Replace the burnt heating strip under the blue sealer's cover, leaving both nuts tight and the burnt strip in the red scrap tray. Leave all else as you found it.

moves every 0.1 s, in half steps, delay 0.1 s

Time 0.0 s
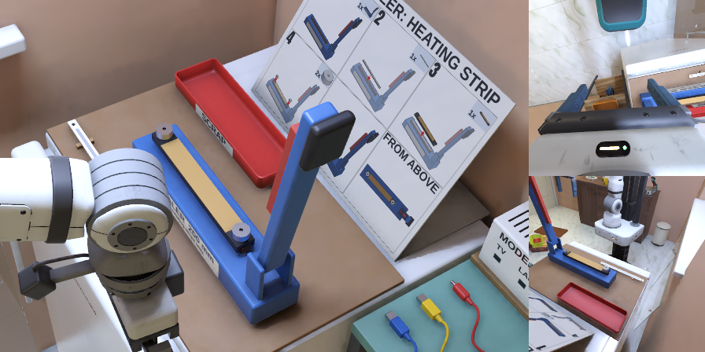C549 R482703367500600500457500590110e392631346

hold
B502500505
B506500519
B511500540
R500500503 B516501560
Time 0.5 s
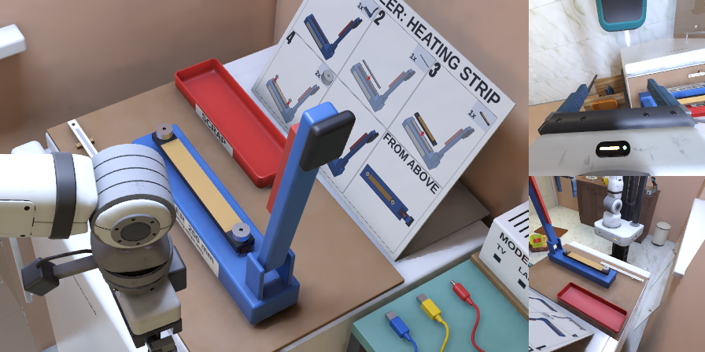C549 R483703369500600500456500590110e393631347

R500500503 B520501576
B521502585
B519502584
B516502576
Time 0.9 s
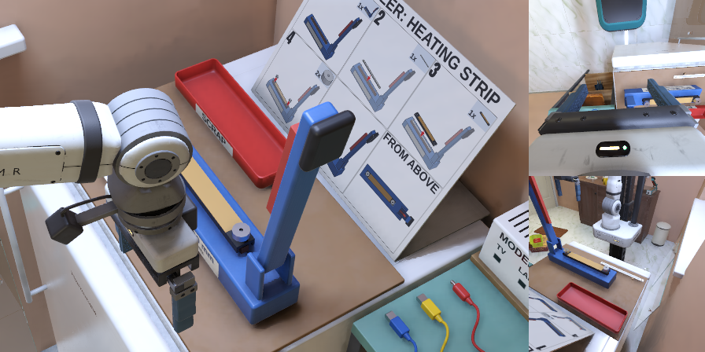C549 R484703388500600500443500582110e398631351

B512503556
hold
hold
hold
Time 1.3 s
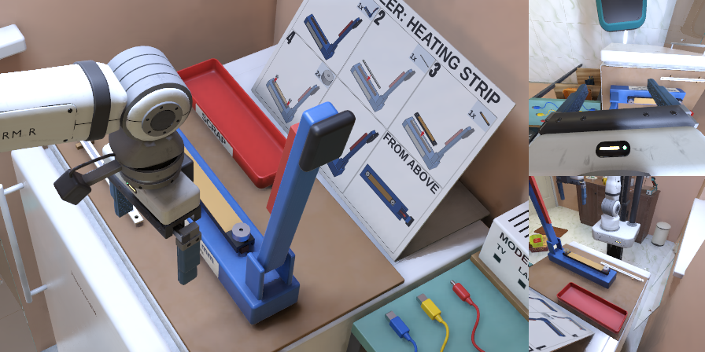C549 R483703399500600500435500576110e402631355

R502500499
hold
hold
hold
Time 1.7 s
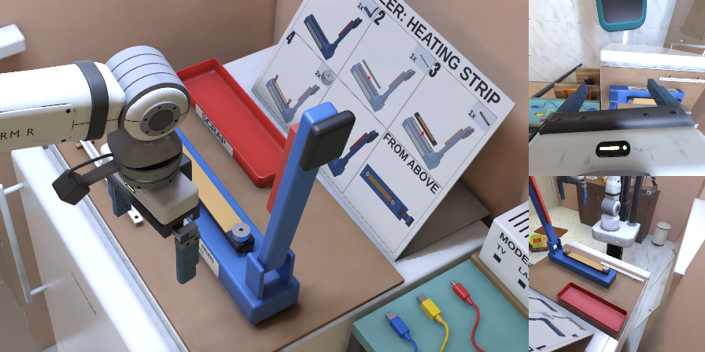C549 R483703399500600500434500575110e402631355

hold
R499504510500508500460 B500500500
R499508524500516500460
R498514546500532500460
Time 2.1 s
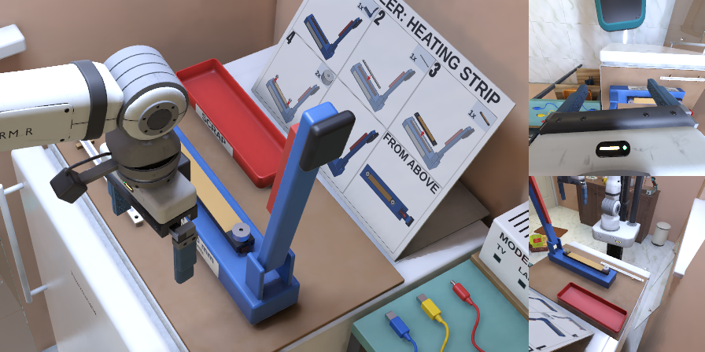C549 R482703400500600500437500578110e402631355

R497520563500548500500
R494526584500562500460
R493530599500570500460
R494534603502574499460
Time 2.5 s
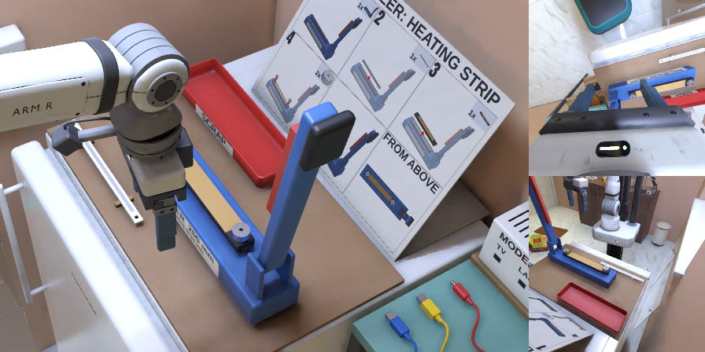C549 R481708415500600499469501595079e408631358

R494534600502576499468
R492532600503578501500
R492532600503578501500
R493532601502576499500
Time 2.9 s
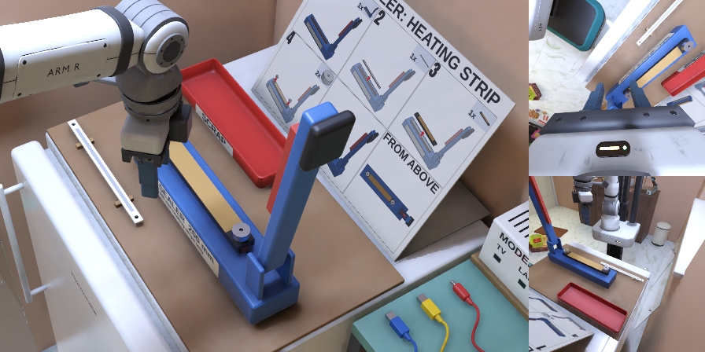C549 R480715436500600499524501597043e418633369

R493532599500576500500
R494534600502576499500
R495534602502578499500
R494534603503578501500
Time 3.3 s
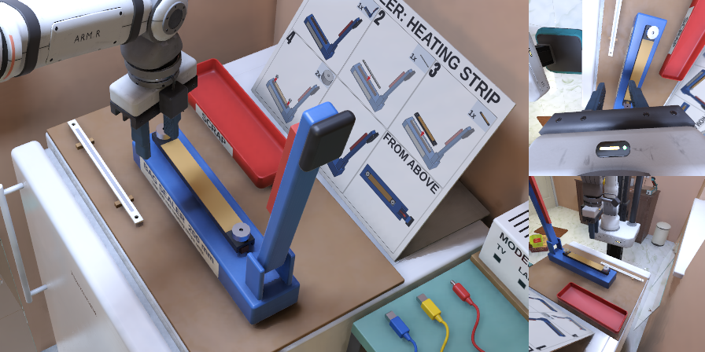C549 R479722457500600499571500571042e425637383

R494534600503576501500
R496532588502568499500
R496526576502556499500
R498518553502540499500
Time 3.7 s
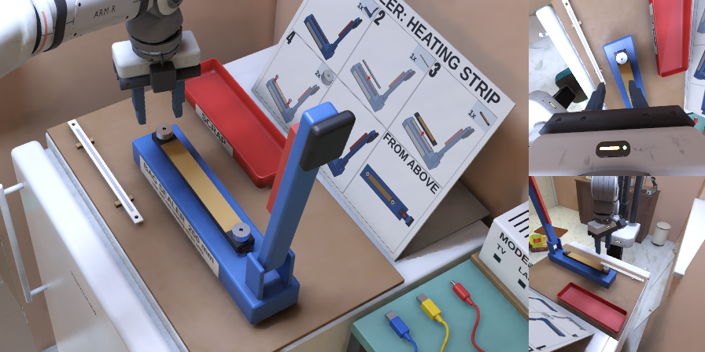C549 R478728476500600499596500527042e431644398

R500512533502526499500
R500506514
hold
R500500500501500502500
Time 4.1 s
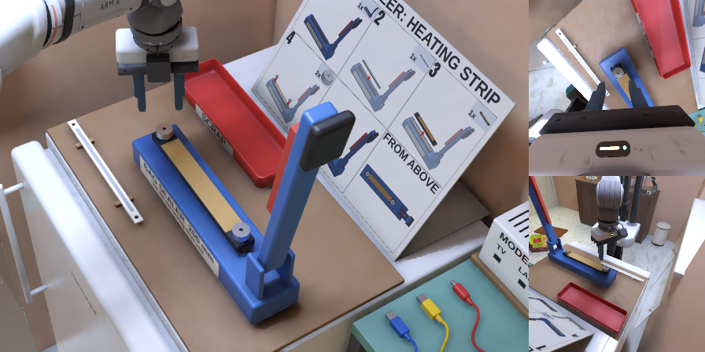C549 R478731483500600500599500511042e433648405

hold
R500500500500500500500
hold
hold
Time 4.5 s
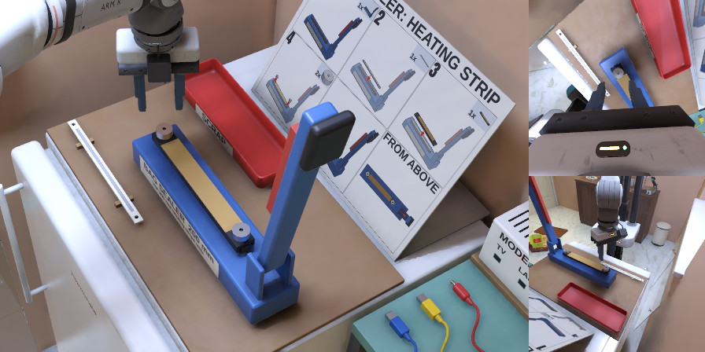C549 R478731483500600500599500511042e433648405

hold
R501510502
R502522503
R504544507
R505558508
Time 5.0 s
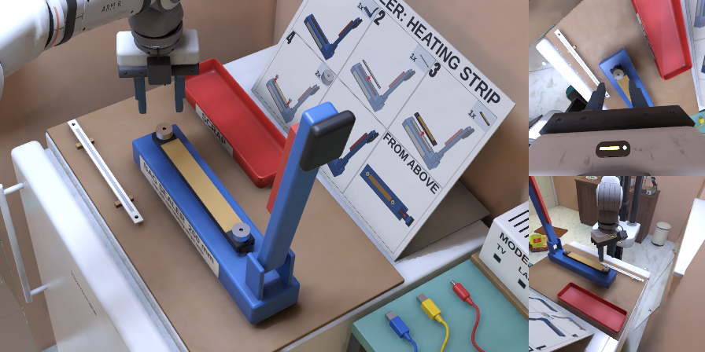C549 R478733483500600500599500511042e433648405

R503556505
R501546502
R499530498
R500522500
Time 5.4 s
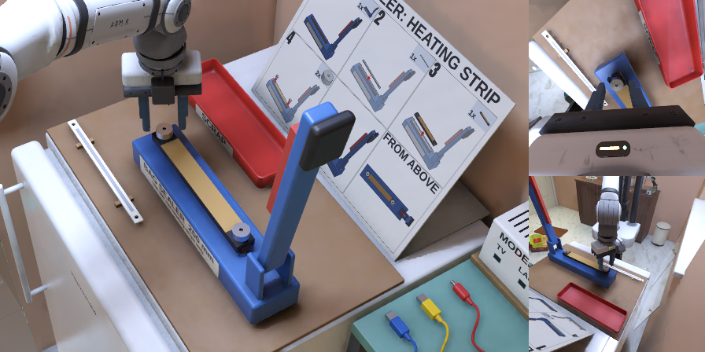C549 R479744484500600500599500511042e435651409

hold
hold
hold
R499500498500500500460
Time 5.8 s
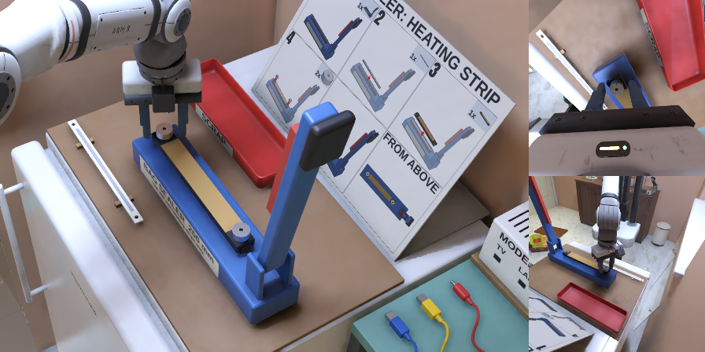C549 R479747484500600500599500511042e436652410

R500500500500500500460
R500500500500500500460
hold
hold
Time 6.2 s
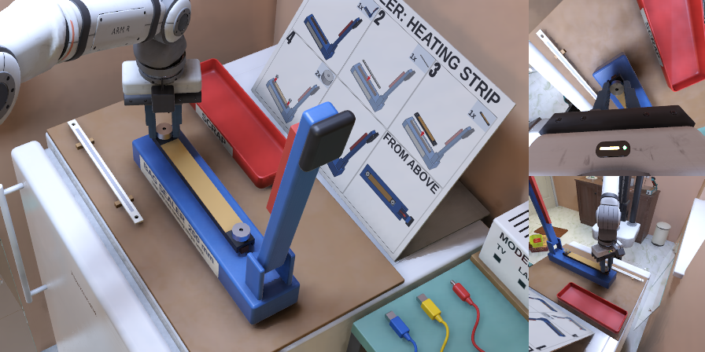C549 R478747484500600500599500511024e436652410

hold
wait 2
R502500499500458500500
R502500499500414500500
R502500499500392500500
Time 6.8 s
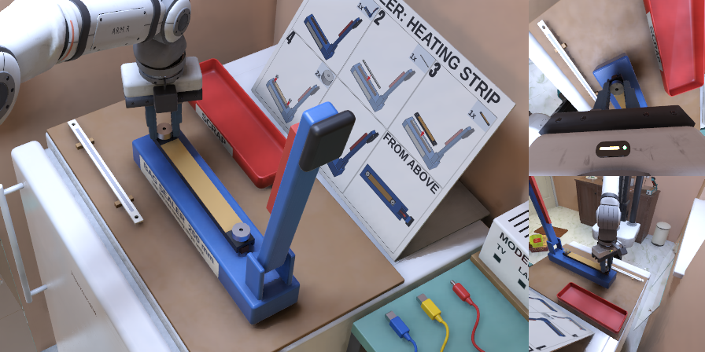C549 R478747484500600500595500530023e436652410

R502498499500390500500
R502498499500390500500
R502498499500392500500
R502498499500392500500
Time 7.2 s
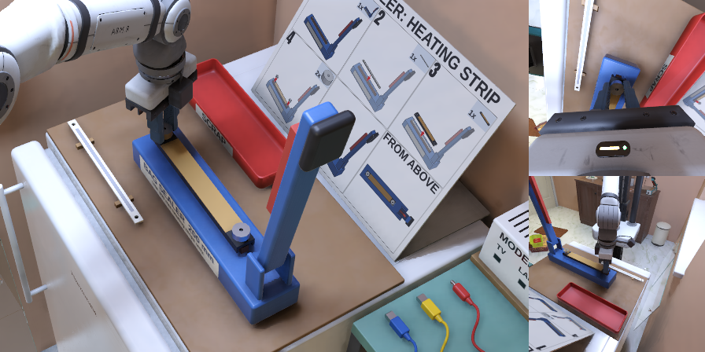C549 R478747484500600500547500588023e436652410

R502498499500390500500
R503498501500390500500
R501498502500392500500
R501500502500392500500
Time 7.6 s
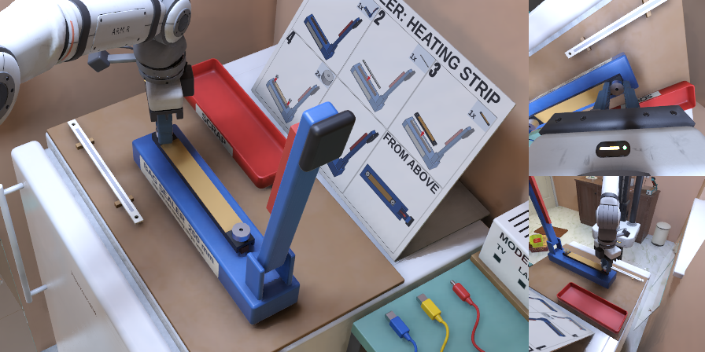C549 R478747484500600500472500596023e436652410

R501500502500390500500
R501500502500390500500
R501500502500390500500
R501500502500392500500
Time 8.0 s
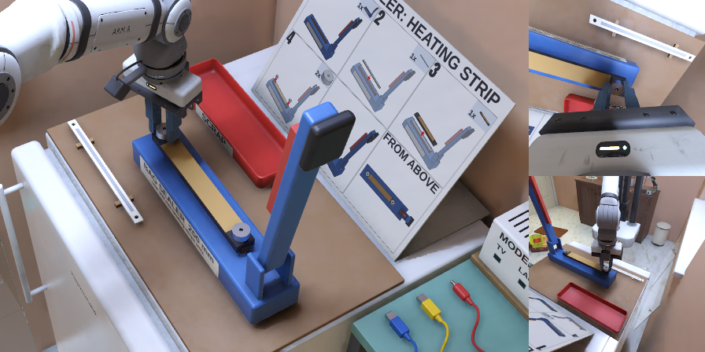C549 R479747484500600500413500548023e436652410

R499500503500392500500
R499500503500390500500
R499500503502390499500
R499500503502390499500
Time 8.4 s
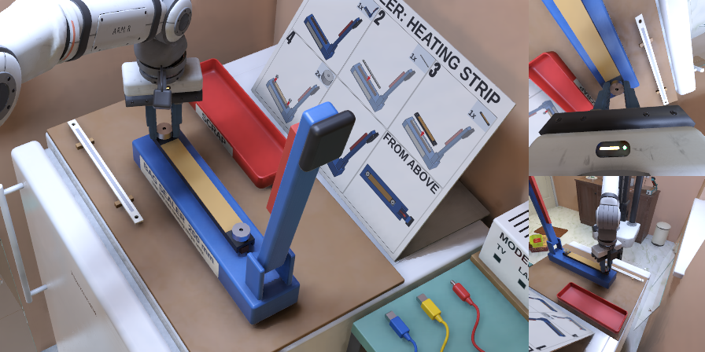C549 R479747484500600499404500473023e436652410

R499500503500390500500
R499500503500392500500
R499500503500392500500
R498502501501392502500
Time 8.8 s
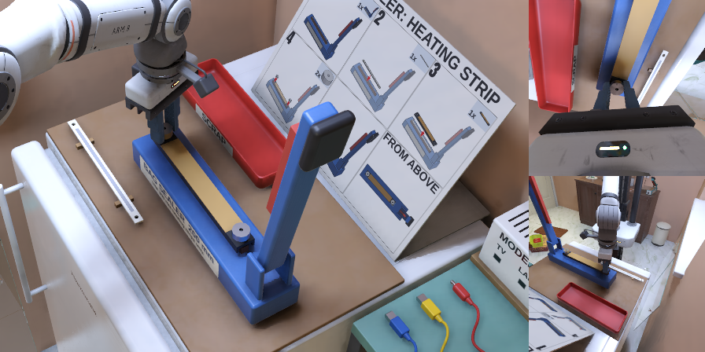C549 R479747484500600500450500413023e436652410

R498502501501390502500
R498502501500390500500
R500502500500392500500
R500502500500392500500
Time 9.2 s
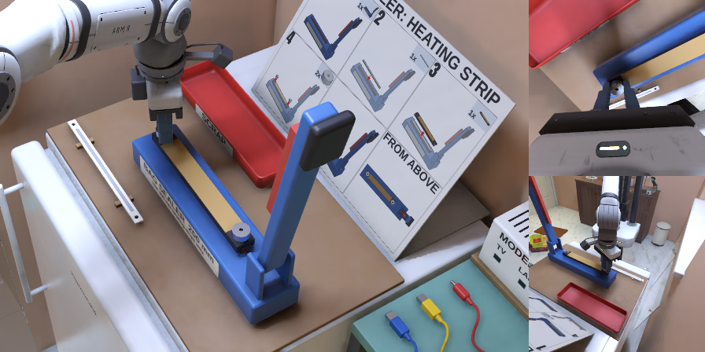C549 R479747484500600500526500403023e436652410

R500502500500398500500
R500502500500434500500
hold
hold
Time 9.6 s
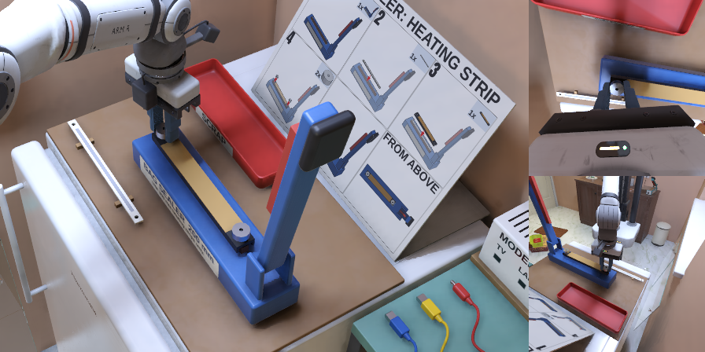C549 R479747484500600500574500433023e436652410

hold
R499502498500500500514
R499502498500500500510
hold
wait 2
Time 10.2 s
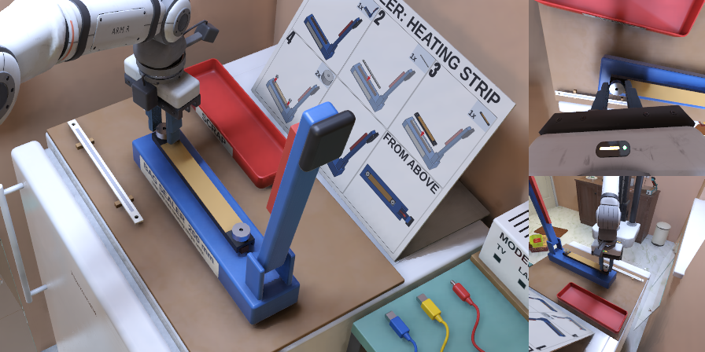C549 R479747484500600500575500434033e436652410

hold
R500500500500524500500
R500500500500566500500
R500500500500598500500
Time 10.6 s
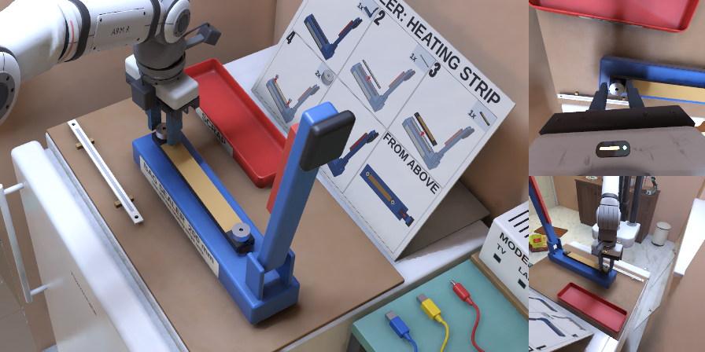C549 R479747484500600500566500425033e436652410

R500498500500610500500
R500498500500610500500
R500498500500610500500
R500500500500610500500
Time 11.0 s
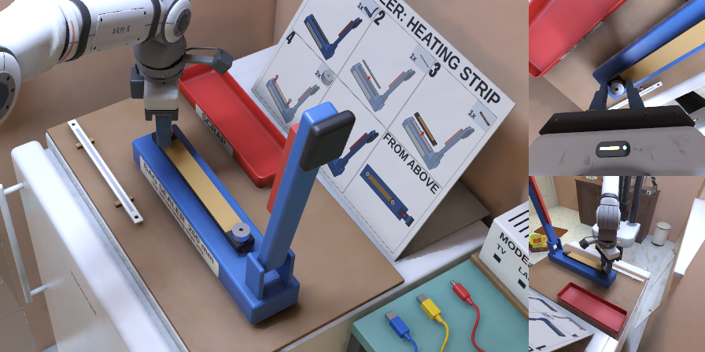C549 R479747484500600500495500400033e436652410

R500500500500612500500
R500500500500612500500
R500500500500610500500
R500500500500610500500
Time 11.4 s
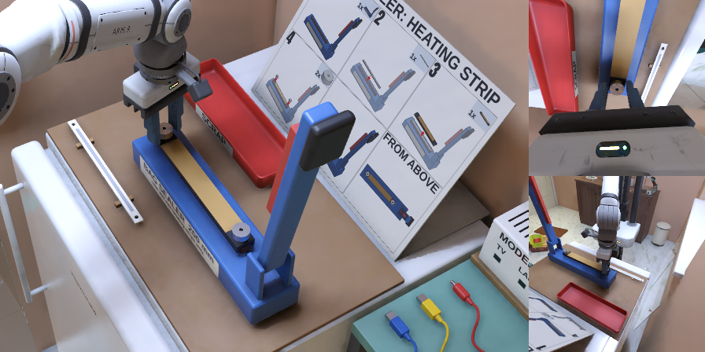C549 R479747484500600500425500434033e436652410

R500500500500610500500
R500498500500610500500
R500498500500610500500
R500498500500612500500
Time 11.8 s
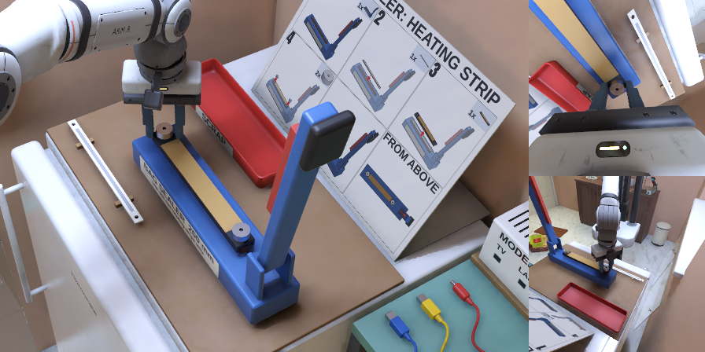C549 R479747484500600500400500507033e436652410

R500500500500612500500
R500500500500610500500
R498500501500610500500
R497500499500610500500
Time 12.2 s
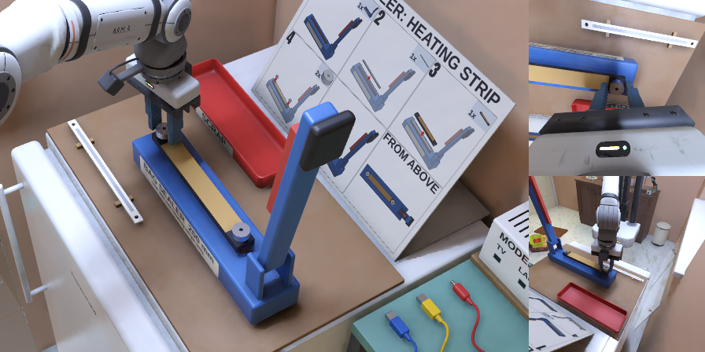C549 R479747484500600500435500576033e436652410

R499500498500610500500
R501500497500610500500
R500500500500610500500
R500500500500610500500
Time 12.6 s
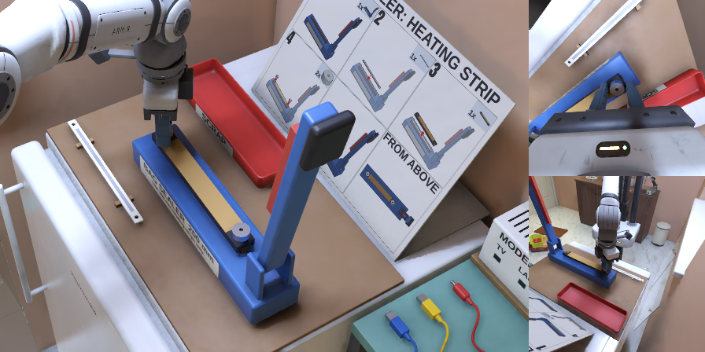C549 R478747484500600499509501600033e436652410

R500498500500612500500
R500498500500612500500
R500498500500610500500
R500500500500586500500
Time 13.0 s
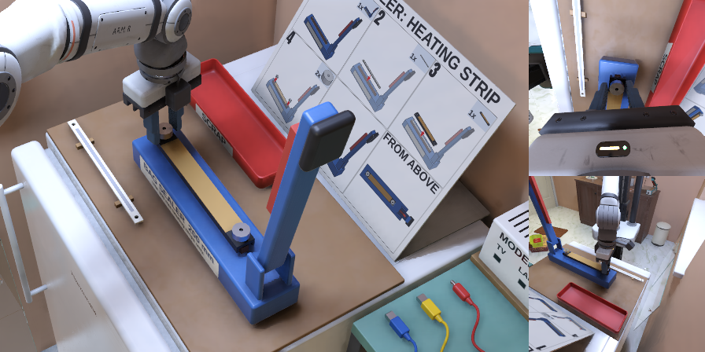C549 R478747484499600500577501563033e436652410

R500500500502544499500
hold
R500498500500502500500
R500500500500500500467
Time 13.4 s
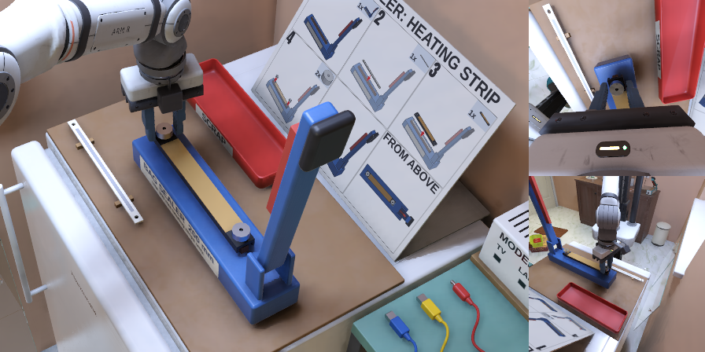C549 R478747484500600500592500538033e436652410

hold
hold
hold
hold
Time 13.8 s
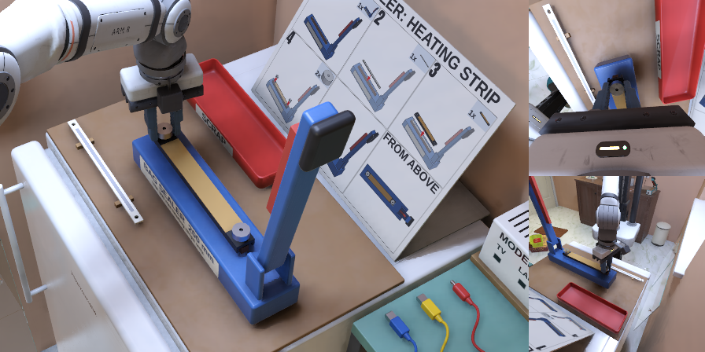C549 R478747484500600500593500538025e436652410

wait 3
R500498500500456500500
R500498500500412500500
R500498500500390500500
R500498500500390500500
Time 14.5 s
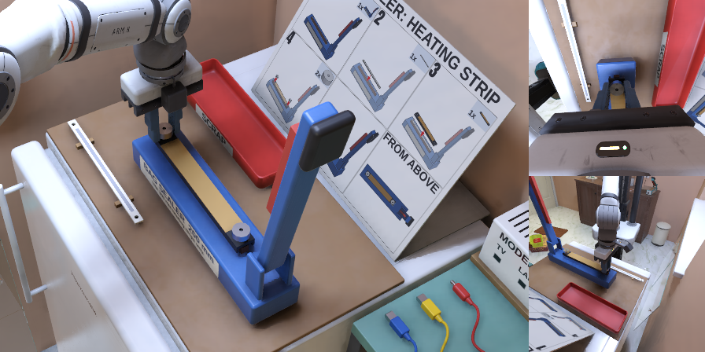C549 R478747484500600500577500564025e436652410

R501500502500390500500
R501500502500390500500
R501500502500388500500
R501500502500388500500
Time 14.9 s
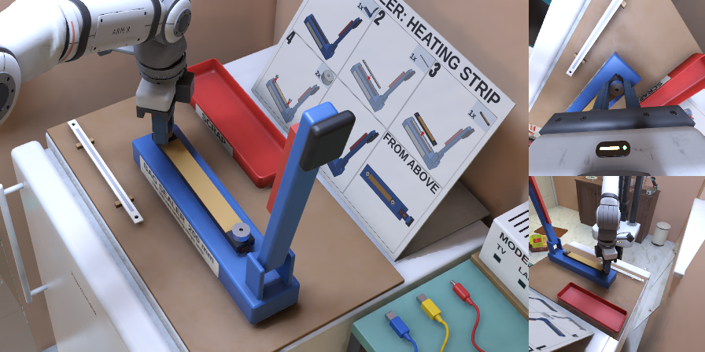C549 R478747484500600500509500600025e436652410

R501500502500390500500
R501500502500390500500
R501500502500390500500
R501500502500390500500
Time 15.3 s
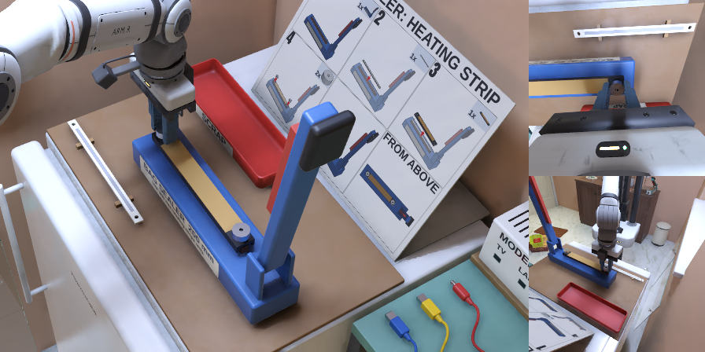C549 R478747484500600500435500576025e436652410

R501500502500390500500
R501500502500388500500
R501500502500388500500
R499500503500390500500
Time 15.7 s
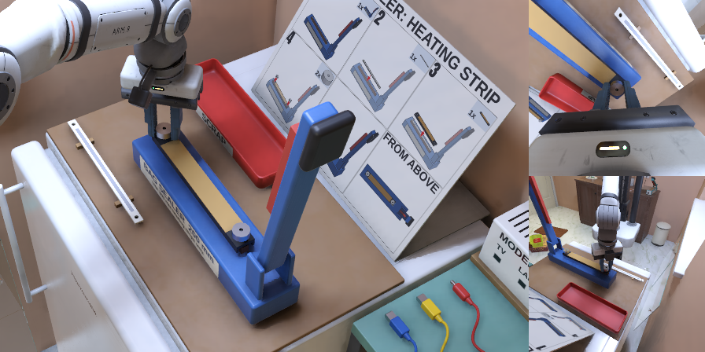C549 R479747484500600500400500507025e436652410

R499500503500390500500
R499500503500388500500
R499500503500388500500
R499500503500390500500
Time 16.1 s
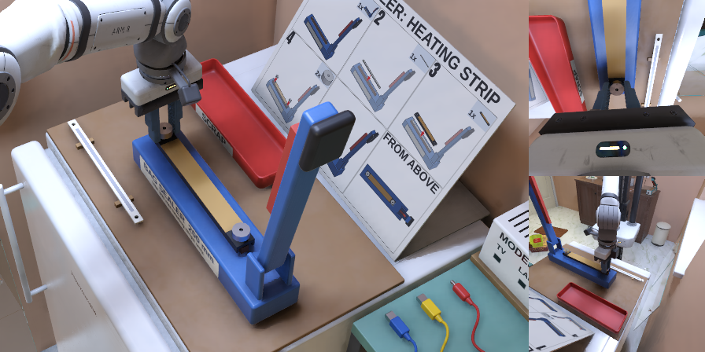C549 R479747484500600500425500434025e436652410

R499500503500390500500
R499500503500390500500
R498500501500388500500
R498500501500388500500
